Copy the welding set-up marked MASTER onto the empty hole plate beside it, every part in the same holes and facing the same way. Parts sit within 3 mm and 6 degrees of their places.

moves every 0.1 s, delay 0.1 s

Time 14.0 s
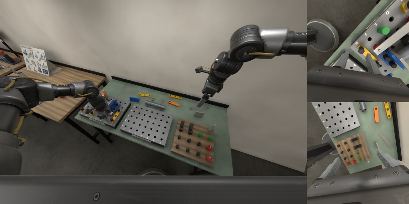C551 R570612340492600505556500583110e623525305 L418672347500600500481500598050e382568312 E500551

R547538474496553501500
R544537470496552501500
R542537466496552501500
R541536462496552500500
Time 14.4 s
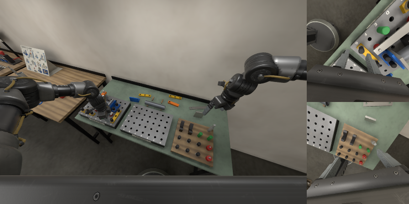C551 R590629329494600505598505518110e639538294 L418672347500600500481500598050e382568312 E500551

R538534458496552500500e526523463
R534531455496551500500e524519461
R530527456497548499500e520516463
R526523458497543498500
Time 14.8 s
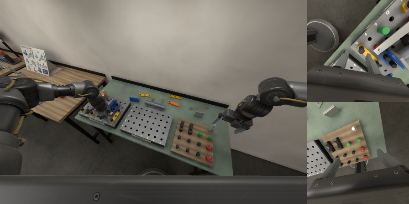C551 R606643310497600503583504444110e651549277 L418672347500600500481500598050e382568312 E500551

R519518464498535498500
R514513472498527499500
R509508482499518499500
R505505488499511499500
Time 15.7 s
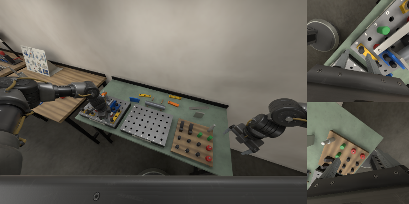C551 R615652294500600500541500409110e658555261 L418673347500600500481500598050e383568312 E500551

B508500493
B520500480
L501501503 B534499465
R502502505 B545498453
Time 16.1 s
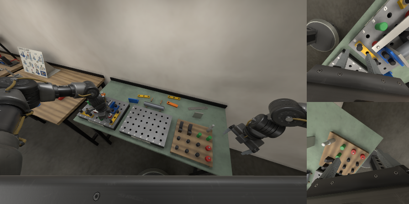C551 R615652295500600501541500409110e658555264 L418673348500600500481500598050e383569314 E500551

L503502506 B554497446
R502502503 L503501503 B558497443
B560497441
B555497445
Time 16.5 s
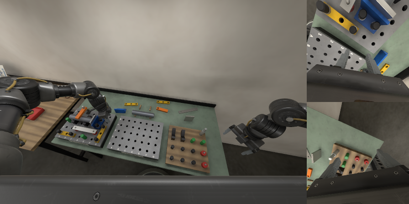C551 R615652294500600500541500409110e658555260 L419673347500600500481500598050e383568312 E500551

B549498451
B539498462
L499499498 B526499475
R499499497 B511500490
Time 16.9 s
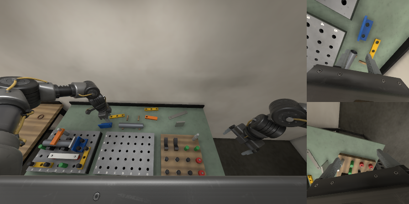C551 R615652293500600500541500409110e657555260 L419673346500600499481501598050e383568311 E500551

R498498496 L497498495
hold
hold
hold
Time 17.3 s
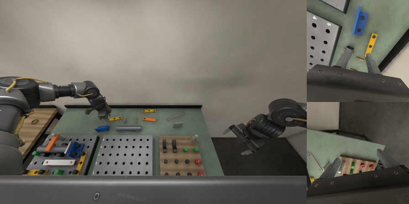C551 R614652294500600500541500409110e658555262 L418673347500600500481500598050e383569313 E500551

hold
hold
hold
hold
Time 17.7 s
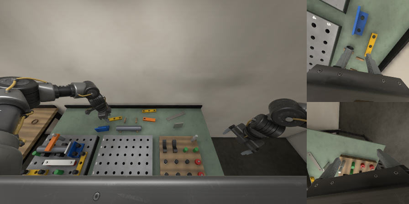C551 R614652294500600500541500409110e657555261 L418673346500600499481500598050e382568311 E500551

hold
L500500500
L500503504
L499507509
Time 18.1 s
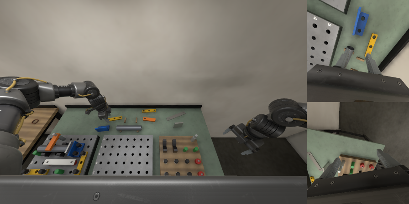C551 R615652294500600500541500409110e658555262 L418673347500600500481500598050e383568313 E500551

L497514516
L495524527
L495530533
L495530531
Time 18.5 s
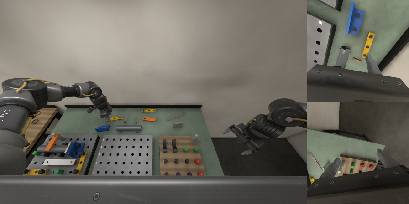C551 R614652294500600500541500409110e658555262 L417679354500600499481501598050e388573315 E500551

L497525523
L498519511
L499512503
hold
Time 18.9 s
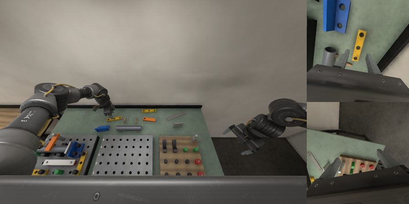C551 R614652294500600500541500409110e657555261 L416690363500600499481501598050e400582318 E500551

hold
hold
hold
hold
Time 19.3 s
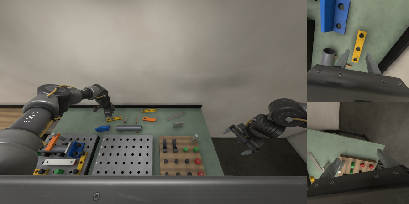C551 R615652294500600500541500409110e658555262 L416692364500600500481500598050e401583319 E500551

hold
hold
L500508500
L500517500
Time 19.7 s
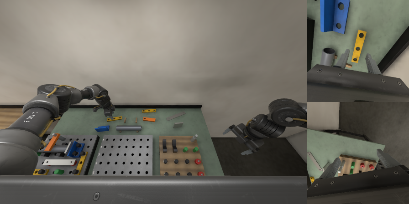C551 R614652294500600500541500409110e657555262 L416692364500600500481500598050e400583318 E500551

L501524500500501500500
L501526501
L501523500
L500517499501500500500
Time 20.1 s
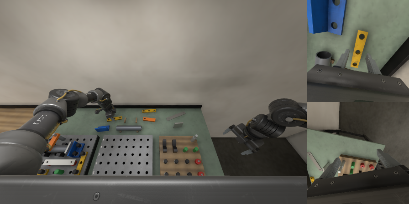C551 R614652294500600500541500409110e658555261 L416701364500600500482500598050e407590318 E500551

L500509500
hold
hold
L499500500500500500464
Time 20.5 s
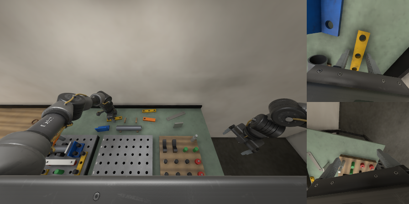C551 R614652294500600500541500409110e658555262 L416705364500600500482500598049e410595317 E500551

hold
hold
hold
hold
hold
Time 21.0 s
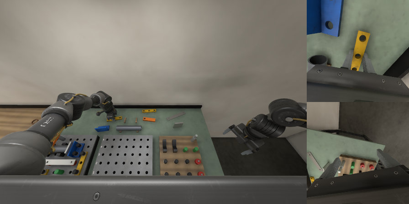C551 R614652294500600500541500409110e657555261 L416705364500600500482500598028e410594317 E500551

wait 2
L500492500
L501484498
L507474492e475474502
L515469483500502500500
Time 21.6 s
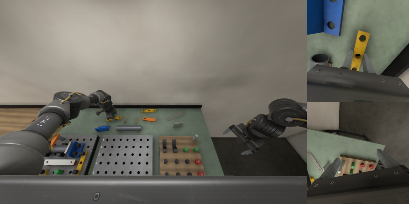C551 R614652294500600500541500409110e658555261 L416702363500600500482500598028e407592317 E500551

L525472472500510500500
L533479462499519499500
L539486455499525500500
L541489453499528500500e500490503
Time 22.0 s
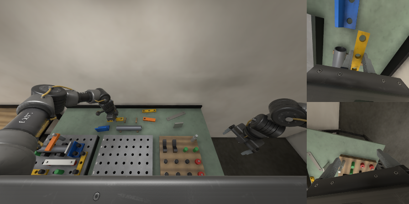C551 R615652294500600500541500409110e658555261 L426692352500600501496499600028e396581317 E500551

L542492452499530500500e508494506
L541492453500531500500e514496508
L542492452500532500500e520500509
L542491452499533500500e526500511
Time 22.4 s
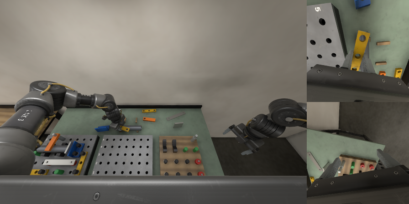C551 R614652294500600500541500409110e658555261 L443688332500600501539499592028e398578319 E500551

L541492452499534500500e533502512
L541492452499534500500e540504512
L541492453499532500500e547505511
L541492453500531500500
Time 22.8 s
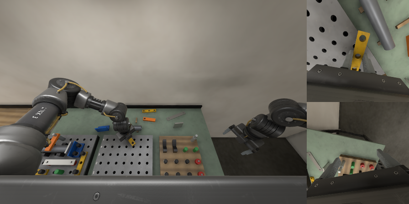C551 R614652294500600500541500409110e658555261 L461684311500600501579500562028e412579324 E500551

L541492453500529500500
L539492454499528500500
L533495462500526500500
L527498469500522500500
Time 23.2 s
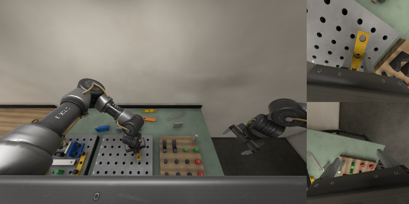C551 R614652294500600500541500409110e657555261 L478681291500600500598500521028e436583326 E500551

L522502474499514500500
L518506478
L515512482500501499500e523514490
L512517486
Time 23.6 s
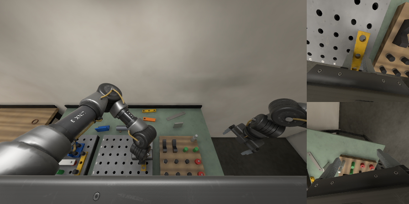C551 R614652294500600500541500409110e657555261 L488682279500600500600500499028e453588323 E500551

L507517492
L502514498e495517492
L499508500
hold
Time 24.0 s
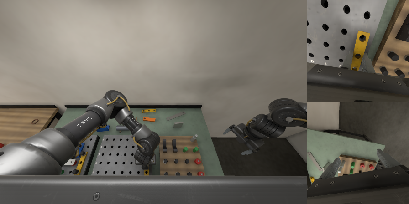C551 R614652294500600500541500409110e657555261 L491689276500600500600500499028e456595319 E500551

hold
hold
hold
hold
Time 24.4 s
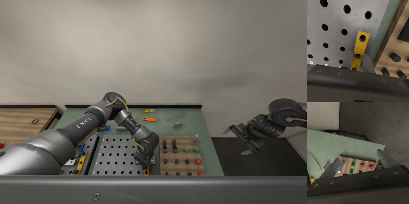C551 R614652294500600500541500409110e658555261 L491690276500600500600500499028e455596319 E500551

L500500500
L500501500
L501503500500500501500
L501504501
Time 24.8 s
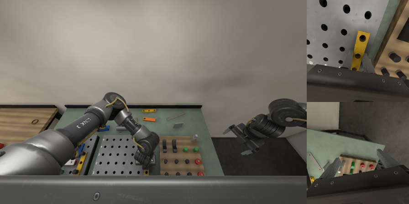C551 R614652294500600500541500409110e658555261 L491691276500600500600500499028e455596318 E500551

L501504500
L500504500
L500503500e494508497
L499502500
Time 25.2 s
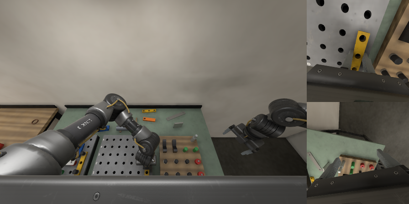C551 R614652294500600500541500409110e657555261 L492693276499600500600501499028e455598318 E500551

hold
hold
L500499500500500500500
hold
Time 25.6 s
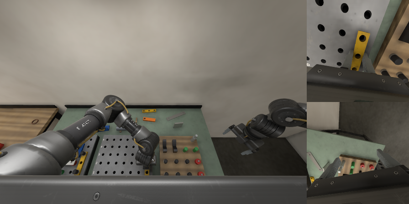C551 R614652294500600500541500409110e657555262 L492693276500600500600500499028e454599317 E500551

hold
hold
L500499500500500500514
L500501500500500500510
L499502499
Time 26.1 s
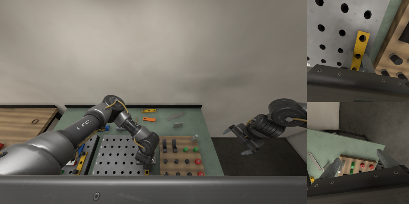C551 R614652294500600500541500409110e657555261 L492693276500600500600500499028e454599317 E500551

hold
L498502499500500501500
hold
hold
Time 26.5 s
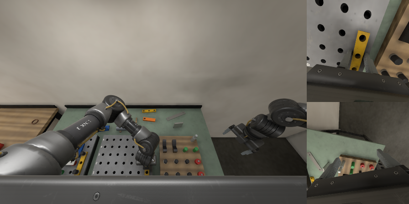C551 R614652294500600500541500409110e657555261 L492693276500600500600500499038e454599317 E500551

L499497500
L499490500
L498479501
L494468504500500500492
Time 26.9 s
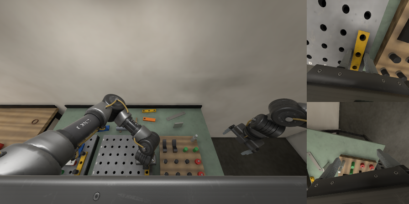C551 R614652294500600500541500409110e657555261 L492690276500600500600500499038e454598318 E500551

L484467510500498500500
L472473517500495500500
L461483524500487500500
L453491530499476500500
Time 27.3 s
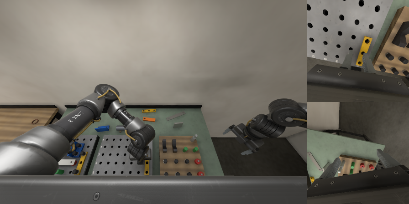C551 R614652294500600500541500409110e657555262 L483677282500600501600500505030e448588323 E500551

L448496532499470500500e427483502
L447499533500469500500
L447500533500469500500
L448500533500468500500
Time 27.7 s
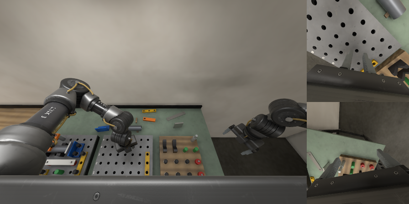C551 R615652294500600500541500409110e658555261 L462676295500600500588500547030e419581325 E500551

L447500533500466501500
L448500533500466501500
L448499533501467500500e449484474
L448500533501467500500e458485475
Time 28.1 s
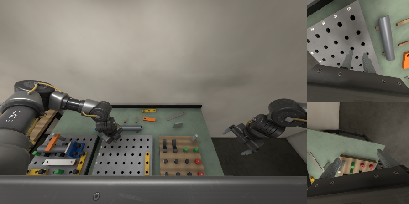C551 R614652294500600500541500409110e658555261 L439676310500600500555501583030e390575316 E500551

L447500533500468500500
L448500533500471500500
L452500530500472500500
L460502525501473500500
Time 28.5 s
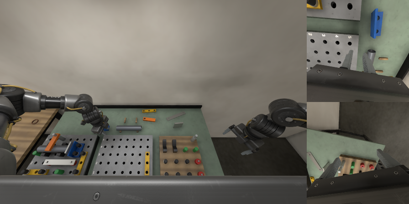C551 R614652294500600500541500409110e658555262 L417676324500600500512500599030e374570305 E500551

L467505521501480501500
L472508518500490501500
L476513515500496500500
L481520512e504508502
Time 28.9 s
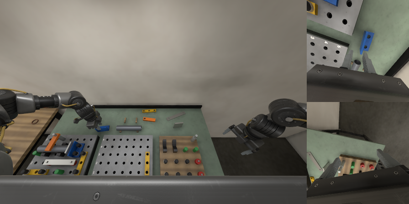C551 R614652294500600500541500409110e658555261 L403679333500600500487500599030e369570300 E500551

L488522508
L495518504
L499510500
hold
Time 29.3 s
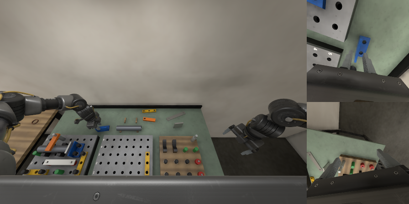C551 R615652294500600500541500409110e658555261 L399687336500600500487500599030e371574301 E500551

hold
L500500500
hold
hold
L500501500
